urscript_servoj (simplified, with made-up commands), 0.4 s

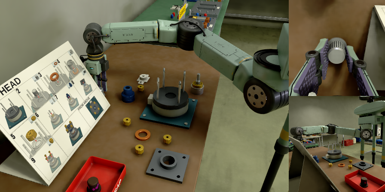R joints 43 101 -97 66 -77 89 21, 855 -114 35, 0 0 -100, -2 100 0, 28. Torso joints 617. Base. Camera 352 753 643, 28 -79 -55, -95 -32 -1
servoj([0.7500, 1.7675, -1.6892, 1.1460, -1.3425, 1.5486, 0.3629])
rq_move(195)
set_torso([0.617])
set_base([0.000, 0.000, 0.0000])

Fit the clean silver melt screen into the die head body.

servoj([0.7497, 1.7767, -1.6834, 1.1427, -1.3364, 1.5581, 0.3608])
rq_move(212)
